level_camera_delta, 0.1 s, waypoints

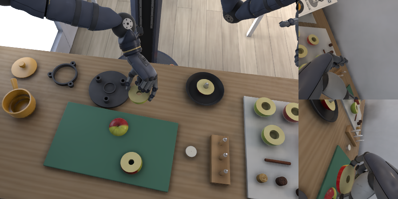R -15 684 365, -26 82 -52, 90 1 -44, 46, tips 14 5 124, 15 87 125, 6 45 64, -10 42 57, -22 41 52. L 406 475 414, -79 1 -62, -57 -39 72, 96, tips 15 12 123, 21 -106 124, 4 -106 125, -13 -107 122, -28 -104 102. Camera 797, 2 90 44, 100 -3 0

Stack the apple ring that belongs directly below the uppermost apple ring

R557499517502450499485t501508500i501493500m500500500r500500500l500500500 L500500500
